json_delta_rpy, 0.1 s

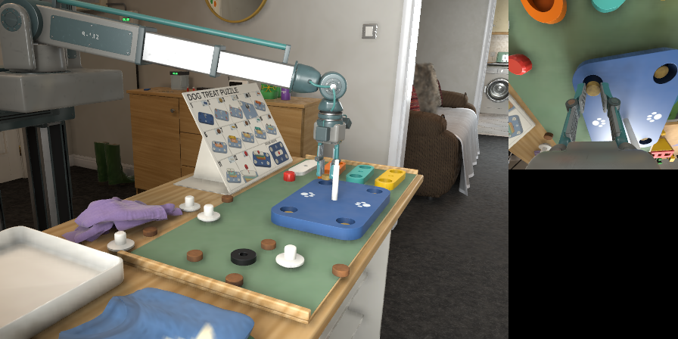R 795 267 67, 0 0 -100, 98 -17 0, 25. Camera 1121 -847 389, -42 87 -27, 90 44 1

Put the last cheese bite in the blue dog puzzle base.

{"arm": {"position": {"x": 0.0, "y": 0.1, "z": -3.6}, "grip": 0.23}}
